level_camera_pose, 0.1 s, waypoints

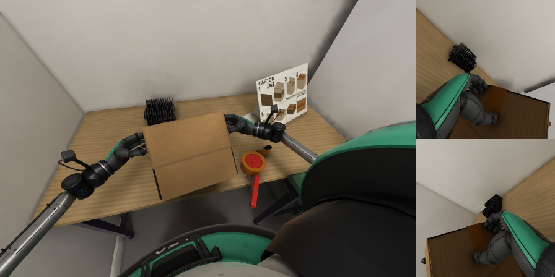R 54 407 411, -95 0 -32, -32 16 94, 66, tips 15 7 124, 21 87 125, 4 88 126, -12 88 122, -28 87 109. L -217 407 320, 94 1 33, 33 -16 -93, 66, tips 15 -6 125, 21 -87 125, 4 -87 125, -13 -88 122, -28 -90 109. Base. Camera 1407, 1 77 64, 100 -1 0
R513602353405500468468516594066t500500500i500500500m500500500r500500500l500500500 L446602330594501533533484407066t500500500i500500500m500500500r500500500l500500500 B500500500

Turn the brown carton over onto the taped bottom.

R512604350406500467468526591065t501501500i501501500m501500501 L447604330595500533532474409065t501499500m500499500
